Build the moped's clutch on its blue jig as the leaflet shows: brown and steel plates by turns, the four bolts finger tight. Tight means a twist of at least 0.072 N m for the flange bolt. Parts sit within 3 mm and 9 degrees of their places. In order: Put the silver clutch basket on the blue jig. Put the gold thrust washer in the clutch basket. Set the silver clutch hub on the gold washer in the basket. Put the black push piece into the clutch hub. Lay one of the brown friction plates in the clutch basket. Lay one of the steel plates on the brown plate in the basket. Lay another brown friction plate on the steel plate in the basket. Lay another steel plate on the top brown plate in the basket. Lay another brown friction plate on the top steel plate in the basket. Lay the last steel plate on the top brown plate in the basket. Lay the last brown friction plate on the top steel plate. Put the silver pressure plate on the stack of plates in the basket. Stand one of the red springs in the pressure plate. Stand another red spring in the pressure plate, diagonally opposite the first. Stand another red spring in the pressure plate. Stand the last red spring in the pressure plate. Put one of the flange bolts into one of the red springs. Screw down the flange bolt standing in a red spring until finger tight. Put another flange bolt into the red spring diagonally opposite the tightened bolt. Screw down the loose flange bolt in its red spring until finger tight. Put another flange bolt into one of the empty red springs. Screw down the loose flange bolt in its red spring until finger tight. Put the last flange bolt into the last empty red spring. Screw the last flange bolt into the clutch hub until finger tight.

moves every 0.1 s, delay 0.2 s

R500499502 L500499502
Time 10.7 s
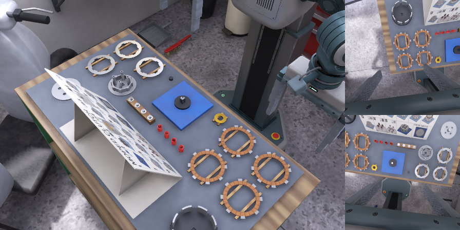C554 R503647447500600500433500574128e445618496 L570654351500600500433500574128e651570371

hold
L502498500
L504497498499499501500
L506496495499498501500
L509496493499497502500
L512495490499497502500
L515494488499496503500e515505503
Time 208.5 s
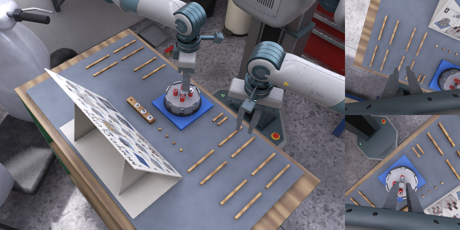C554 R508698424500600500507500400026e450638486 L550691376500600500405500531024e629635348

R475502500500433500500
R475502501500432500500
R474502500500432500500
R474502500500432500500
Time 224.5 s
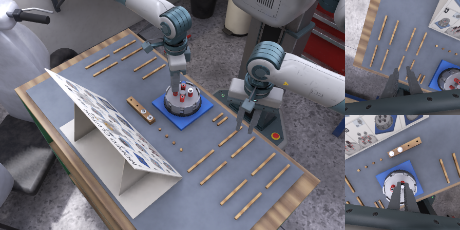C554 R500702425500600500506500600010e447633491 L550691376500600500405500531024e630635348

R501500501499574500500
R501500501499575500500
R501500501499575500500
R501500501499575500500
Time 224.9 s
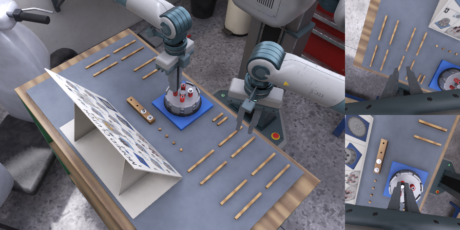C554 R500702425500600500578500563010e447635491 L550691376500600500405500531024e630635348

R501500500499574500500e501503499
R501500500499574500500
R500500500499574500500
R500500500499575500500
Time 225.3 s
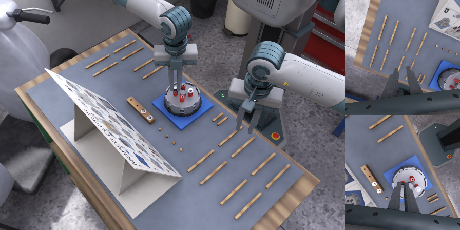C554 R500702425500600500599500485010e447637491 L550691376500600500405500531024e630635348

R499500501499575500500
R499500501500575500500
R499500501500574500500
R499500501500574501500
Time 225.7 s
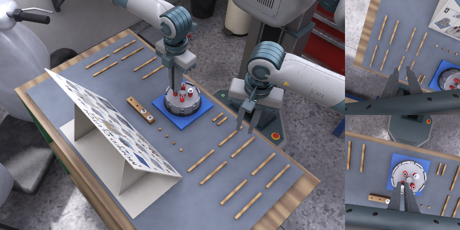C554 R500702425500600500555500417010e447639491 L550691376500600500405500531024e630635348

R499500501500574501500
R499500502500573501500
R499500502500556501500
R499500502500534500500
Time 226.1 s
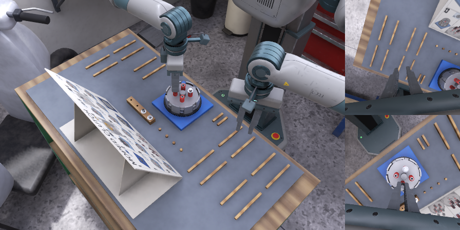C554 R500702425500600500477500403010e448642491 L550691376500600500405500531024e630635348

hold
R499500502
hold
hold
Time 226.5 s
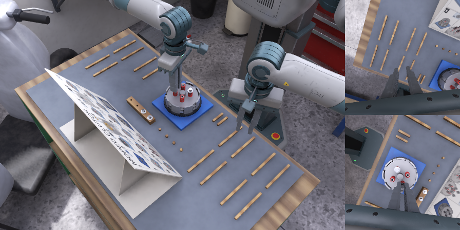C554 R500702425500600500449500414010e448643492 L550691376500600500405500531024e629635348

R499500502500500501515
R499500502500499501510
hold
hold
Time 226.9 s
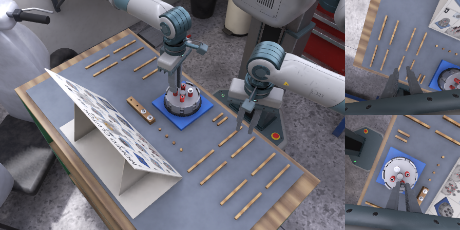C554 R500702425500600500449500414020e448643492 L550691376500600500405500531024e629635348

R501499501500491500500
R501499501500470500500
R501499502500449500500
R500499502500434500500e500490498
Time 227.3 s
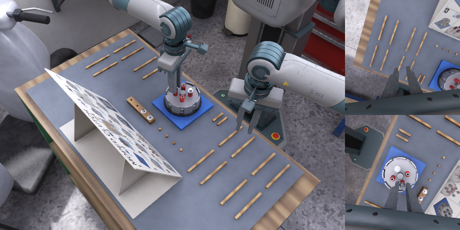C554 R500702425499600500458500409020e448642492 L550691376500600500405500531024e630635348

R500499502500428500500
R500499501500426500500
R500499501500426500500
R500499501500426500500
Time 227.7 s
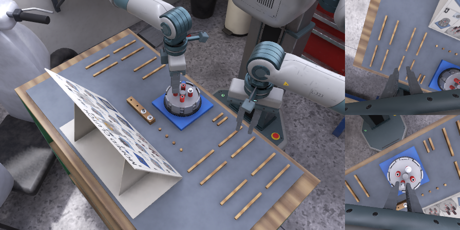C554 R500702425499600500532500405020e447639491 L550691376500600500405500531024e630635348

R500499502500426500500
R500499502500426500500
R500499502500425500500
R501499501500425500500
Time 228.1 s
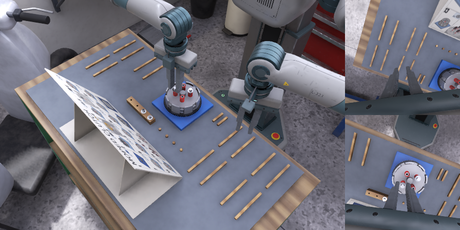C554 R500702425500600500591500459020e447638491 L550691376500600500405500531024e630635348

R501499501500425500500
R501499501500426500500
R500499502500426500500
R500499502500426500500e500492499
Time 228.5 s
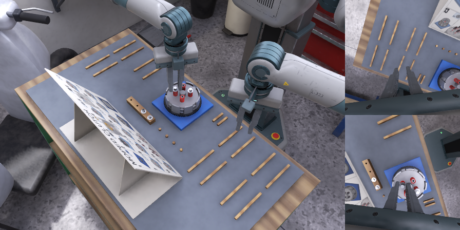C554 R500702425500600500591500540020e447636491 L550691376500600500405500531024e630635348

R500499501500426500500
R500499501500426500500
R500499501501425500500
R500499502501425500500
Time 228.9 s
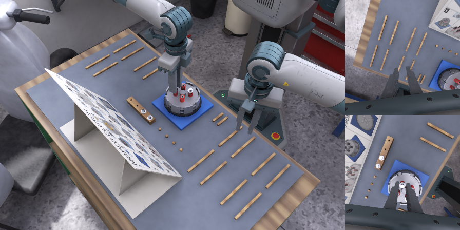C554 R500702425500600500532500595020e447634491 L550691376500600500405500531024e630635348

R500499501500425500500
R500499501500426500500
R500499501500426500500
R500499501500426500500
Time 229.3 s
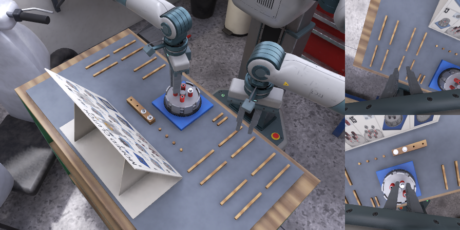C554 R500702425500600500452500587020e447633491 L550691376500600500405500531024e629635348

R500499501500425500500
R500499502500431500500e500496500
R500499502500451500500
R500499502500473500480
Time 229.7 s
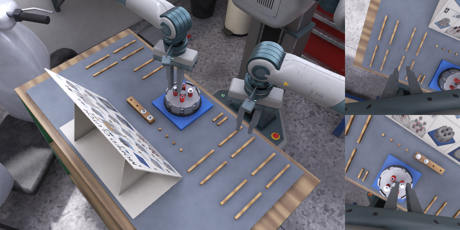C554 R500702425500600500403500524020e447632491 L550691376500600500405500531024e629635348

hold
hold
hold
R500499501500505500500
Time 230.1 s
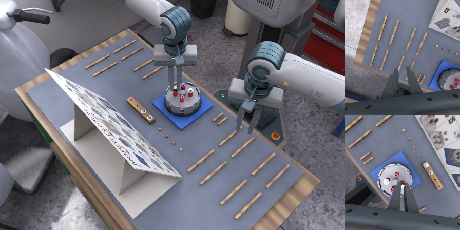C554 R500702425500600500400500501009e447631491 L550691376500600500405500531024e630635348

R500500501500525500500
R500500501500548500500
R500500502500564501500
R500500501500571500500
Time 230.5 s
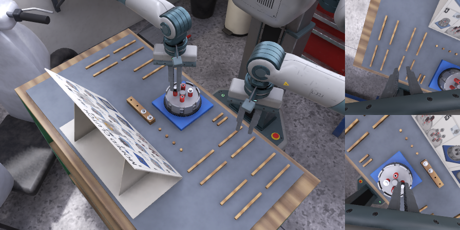C554 R500702425500600500403500522009e447632491 L550691376500600500405500531024e630635348

R500500501500573500500
R500500501500574500500
R500500501500575500500e500502500
R500500502500575500500
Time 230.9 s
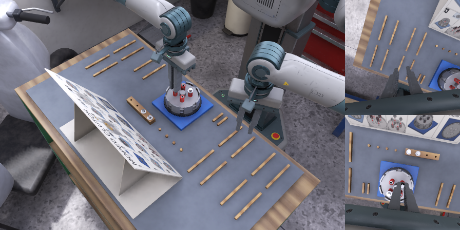C554 R500702425500600500448500586009e447633491 L550691376500600500405500531024e630635348

R500500502499575500500
R500500502500574501500
R500500501500574500500
R500500501500574500500
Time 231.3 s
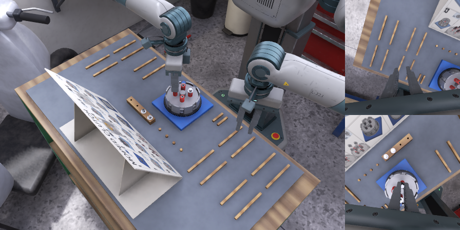C554 R500702425500600500529500596009e447634491 L550691376500600500405500531024e630635348

R500500501499575500500
R500501501499575500500
R500501501499575500500
R500501501500574500500
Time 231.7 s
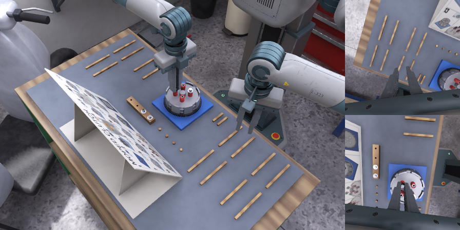C554 R500702425500600500590500543009e447636491 L550691376500600500405500531024e630635348

R501501501500574500500
R501501501500574500500e501505499
R501501501500574500500
R500501501500575500500
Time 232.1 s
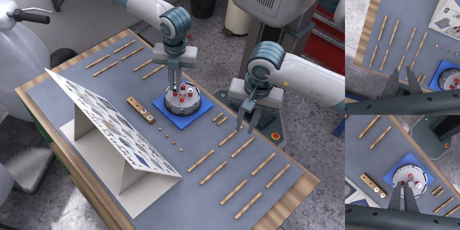C554 R500702425500600500593500463009e447638491 L550691376500600500405500531024e630635348

R500501501500575500500
R501501501500575500500
R501501501500574501500
R500500501500574501500
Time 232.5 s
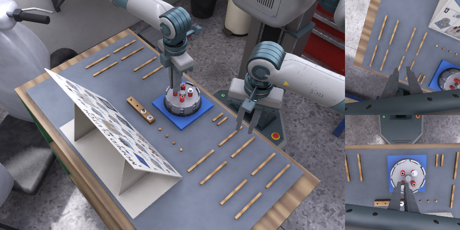C554 R500702425500600500535500406009e447640491 L550691376500600500405500531024e630635348

R500500501500572500500
R500500502499554500500
hold
hold
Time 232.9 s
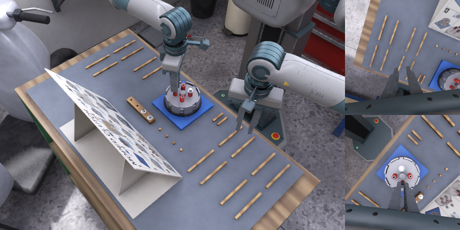C554 R500703425500600500459500409009e448642491 L550691376500600500405500531024e630635348

R500500501500504500500
hold
hold
hold
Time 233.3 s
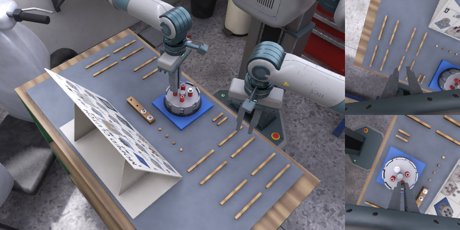C554 R500703425500600500449500414009e448643491 L550691376500600500405500531024e630635348

R500500502500500500515
R500500502500500500511
hold
R501499501
R501499501500489500500
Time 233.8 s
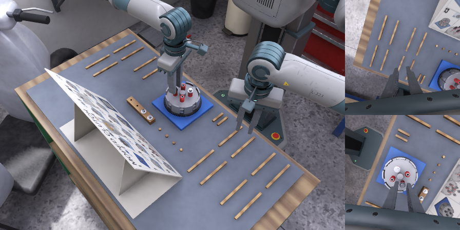C554 R500703425500600500449500414020e448643492 L550691376500600500405500531024e630635348

R501499501500467500500
R500499501500446500500
R500499502500433500500
R500499502500428500500e499492500
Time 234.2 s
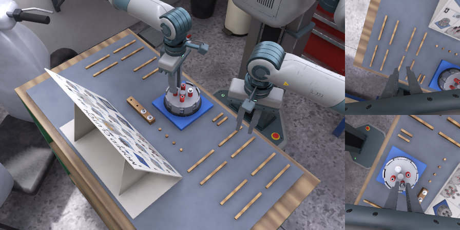C554 R500703425500600500466500406020e448642491 L550691376500600500405500531024e630635348

R500499502500426500500
R500499501499426500500
R500499501500426500500
R500499501500426500500
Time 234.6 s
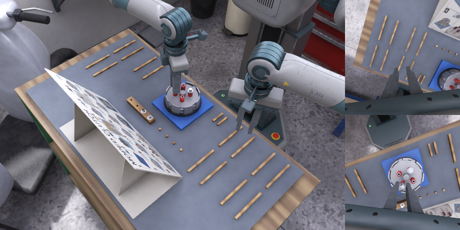C554 R500703425499600500543501410020e447639491 L550691376500600500405500531024e630635348

R500499501500426500500
R500499501500425500500
R501499502500425500500
R501499502500425500500
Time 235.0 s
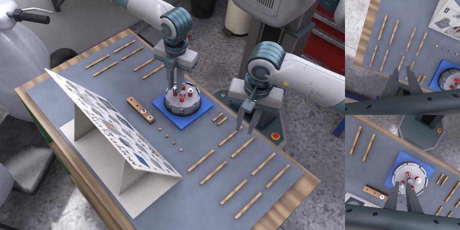C554 R500703425499600500596501471020e447638491 L550691376500600500405500531024e630635348

R501499502500426500500e500492499
R500499502500426500500
R500499501501426500500
R500499501501426500500
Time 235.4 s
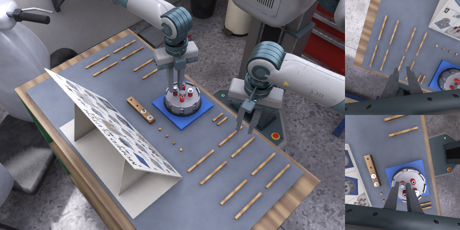C554 R500703425500600500586501551020e447635491 L550691376500600500405500531024e630635348

R500499500501425500500
R500500501500425500500
R500500501500425499500
R500499502500426500500
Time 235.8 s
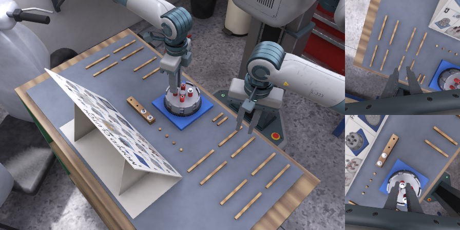C554 R500703425500600500520500598020e447634491 L550691376500600500405500531024e630635348

R500499502500426500500
R500499502500426500500
R500499501500425500500
R500499501500425500500
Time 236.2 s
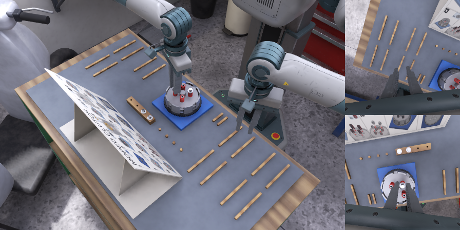C554 R500703425500600500433500574020e447633491 L550691376500600500405500531024e630635348

R500498501500432500500
R500499501500453500500
R500499501500475501480
hold
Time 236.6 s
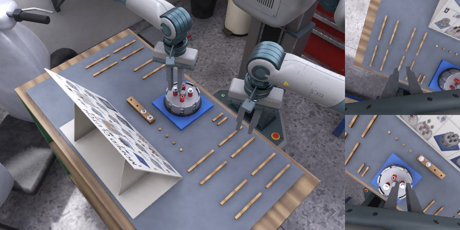C554 R500703425500600500401500514020e447632491 L550691376500600500405500531024e630635348

hold
R500499502500500500500
R500499502500507500500
R500499502500528500500e500500500
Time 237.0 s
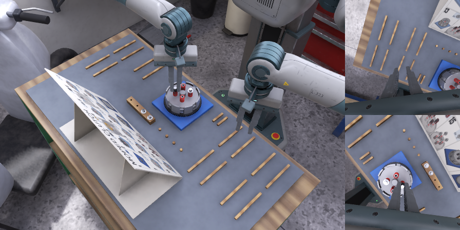C554 R500703425499600500400499500009e447632491 L550691376500600500405500531024e630635348

R500499502500550500500
R500499502500565500500
R500500501500571500500
R500500501500573500500
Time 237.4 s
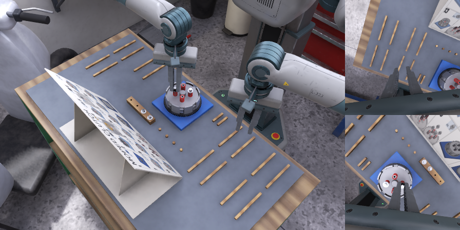C554 R500703425500600500406500533009e447632491 L550691376500600500405500531024e630635348

R500500501500574500500e500504500
R501500501499575500500
R500500502499575500500
R500500502499575500500
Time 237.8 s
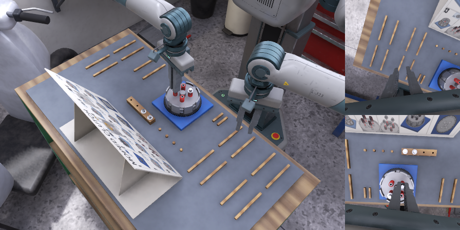C554 R500703425500600501459499591009e447633491 L550691376500600500405500531024e630635348

R500500502500574500500
R500500502500574500500
R501499501500574500500e500503500
R500499501499575500500
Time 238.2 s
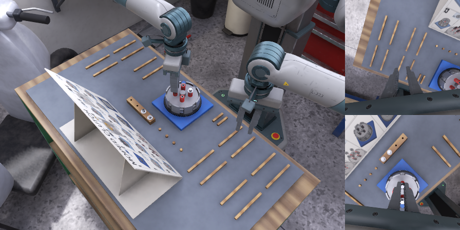C554 R500703425500600500540500592009e447635491 L550691376500600500405500531024e630635348

R500499501499575500500
R500499501499575500500
R500499500499574500500
R500499500499574500500
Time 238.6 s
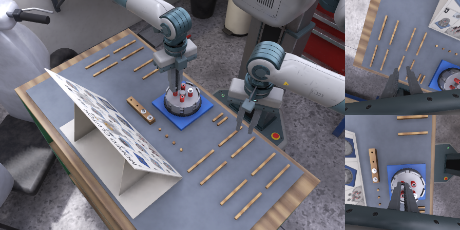C554 R500703425500600500595500532009e447636491 L550691376500600500405500531024e630635348

R500499501500574500500
R500500501500575500500
R500500501500575501500
R500499501500575501500e501505499
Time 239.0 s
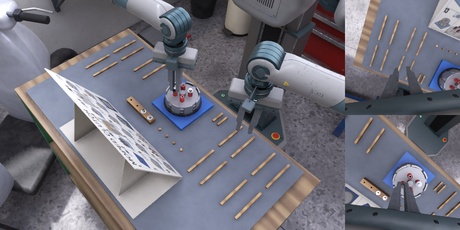C554 R500703425500600500588500452010e447639492 L550691376500600500405500531024e630635348

R500499501500574501500
R499499501499574501500
R499499501500574500500
R499499501500571500500
